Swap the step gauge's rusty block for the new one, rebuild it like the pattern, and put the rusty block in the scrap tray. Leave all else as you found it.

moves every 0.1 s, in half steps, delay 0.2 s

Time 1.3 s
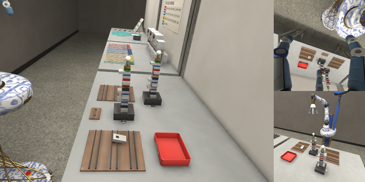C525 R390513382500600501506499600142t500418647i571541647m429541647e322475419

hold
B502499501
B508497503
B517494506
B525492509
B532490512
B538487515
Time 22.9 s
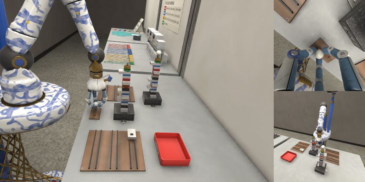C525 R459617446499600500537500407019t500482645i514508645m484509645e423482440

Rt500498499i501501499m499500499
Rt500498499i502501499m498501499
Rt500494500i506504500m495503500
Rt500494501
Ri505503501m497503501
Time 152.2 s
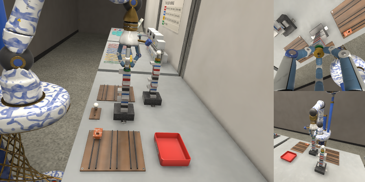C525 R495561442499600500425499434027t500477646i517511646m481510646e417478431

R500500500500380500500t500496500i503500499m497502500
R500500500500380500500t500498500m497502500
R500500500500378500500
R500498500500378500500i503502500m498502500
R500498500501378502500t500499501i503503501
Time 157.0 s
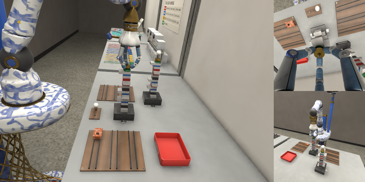C525 R495561443500600500586500550023t500480645i517511645m484511645e418477424

R499496498500622500500
R499496498500622500500
R499496498500622500500
R499496498502620499500
R498496501502620499500
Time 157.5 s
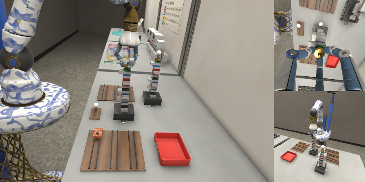C525 R495561443499600500583500445023t500480645i517510645m484510645e418477426

R500496500500622500500
R499496498500622500500
R499496498500622500500
R499496498500622500500t500513494i485489491m513489492e495500516
R500496500500620500500
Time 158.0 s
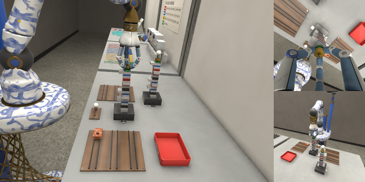C525 R495561443500600500499500400023t500480646i517510645m484510645e417477428

R500496500500616500500
R500496500500606500500
R500496500500566500500
R500496500500524500500
Rt500511495i488491493m511491494
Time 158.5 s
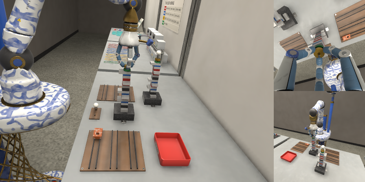C525 R495561443499600500415500448023t500479646i517510645m483510645e417478431

Rt500509496i491493495m508493495
Rt500507497i493495496m506494496
R500496500499500498500t500502499i497498499m502498499
R500496500499494498500t500499500i501500500m500500499
R500498500500454500500t500499500i501500500m499500500
R500498500498410501500t500498500i501500500m499501500
R500500500498386501500t500498500i501500500m499501500
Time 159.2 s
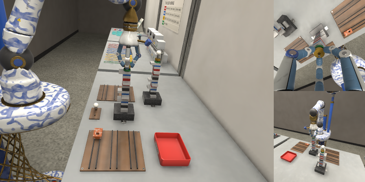C525 R495561443500600500415500447027t500478646i518511646m482510645e417477431

R500500500500380500500t500496500i503501500m498502500
R500500500500380500500
R499500498500378500500i502501500
R499500498500378500500t500499500i502502500m498501500
R500500500500380500500t500499500i502502500m497502501
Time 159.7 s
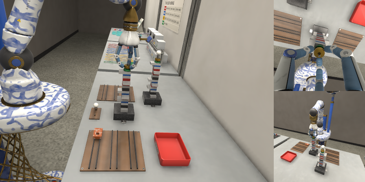C525 R495561443500600500514500401034t500474646i521512646m479512645e417477428

R498500501498380501500t500498500i502502500
R498500501498378501500i502501501
R500498500498378501500t500499501
R502498499500378500500
R500500500500378500500m499500500
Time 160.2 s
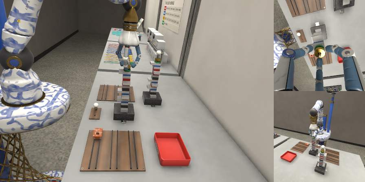C525 R494561443500600500591500458040t500472646i524514646m476514646e417477426

R499500498498380501500
R500500500498380501500
R500500500498378501500
R500500500498378501500
R498500501498378501500
